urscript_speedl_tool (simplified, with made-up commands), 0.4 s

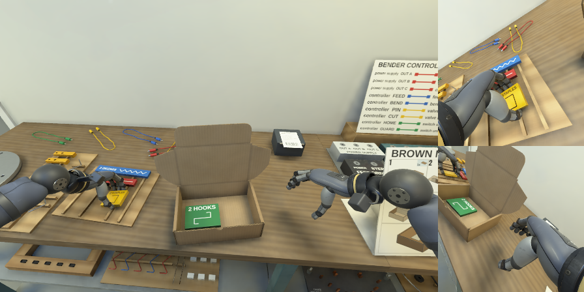R 232 450 346, -28 96 8, -46 -21 87, 80, tips 15 -1 124, 21 94 126, 4 94 125, -12 94 121, -28 94 107. L -348 547 432, 19 98 -3, -8 -2 -100, 57, tips 15 -9 124, 21 -81 126, 4 -81 125, -13 -81 121, -27 -78 109. Base. Camera 1457, 0 61 79, 100 0 0

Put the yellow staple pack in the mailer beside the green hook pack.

right: speedl(in_tool([0.000, 0.000, 0.000, 0.00, 0.00, 0.00]), a=5)
right: rq_move(41)
right: set_thumb([0.000, 0.000, 0.000])
right: set_index([0.000, 0.000, 0.000])
right: set_middle([0.000, 0.000, 0.000])
right: set_ring([0.000, 0.000, 0.000])
right: set_little([0.000, 0.000, 0.000])
left: speedl(in_tool([0.000, -0.007, -0.001, 0.00, 0.00, 0.00]), a=5)
left: rq_move(147)
left: set_thumb([0.002, -0.033, -0.004])
left: set_index([-0.001, 0.008, -0.002])
left: set_middle([0.000, -0.004, -0.002])
left: set_ring([0.001, -0.005, 0.000])
left: set_little([0.000, -0.005, 0.000])
set_base([0.000, 0.000, 0.000])
